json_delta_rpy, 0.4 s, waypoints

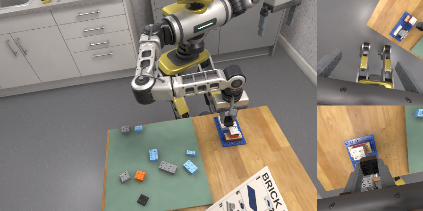R 444 -137 125, 0 0 -100, -42 -91 0, 30. L 370 105 386, 0 0 -100, -9 -100 0, 110. Base. Camera 851 -563 823, -65 25 -72, 48 87 -13

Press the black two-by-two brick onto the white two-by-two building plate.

{"right": {"position": {"x": 22.1, "y": 19.1, "z": -8.4}, "rotation": {"roll": 0.0, "pitch": 0.0, "yaw": 0.5}, "grip": 0.00}, "left": {"position": {"x": -0.1, "y": 0.0, "z": 0.0}}, "base": {"forward": 0.1, "left": 0.0, "turn_left": 0.0}}
